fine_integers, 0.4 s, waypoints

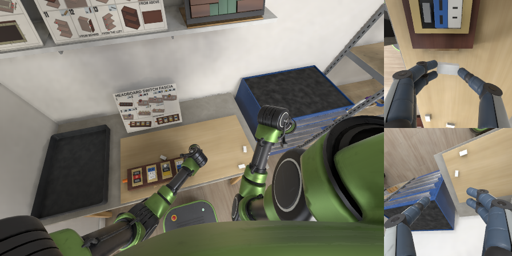R 338 -464 379, 16 -19 -97, 25 96 -14, 70, tips 0 -44 145, 12 43 147, -12 43 146. L 408 -112 88, 0 0 -100, 100 -10 0, 38, tips 0 27 145, 12 -28 147, -12 -27 147. Base. Head -14 59. Camera 98 -19 1010, 50 -12 -86, -24 -97 0
33830,-46366,37884,3611,29282,-2501,7011,0,-4387,14510,1152,4331,14672,-1152,4336,14638,40837,-11190,8821,23217,21102,-7,3757,0,2726,14525,1151,-2788,14667,-1152,-2692,14663,0,0,0,-2426,10288

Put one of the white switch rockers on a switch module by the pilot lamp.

33831,-46334,37898,3609,29280,-2520,7015,0,-4458,14533,1151,4322,14679,-1151,4277,14666,39871,50,10152,16942,26442,85,2288,0,2179,14395,1152,-2346,14580,-1151,-2239,14588,0,-20,-2,-2398,10290
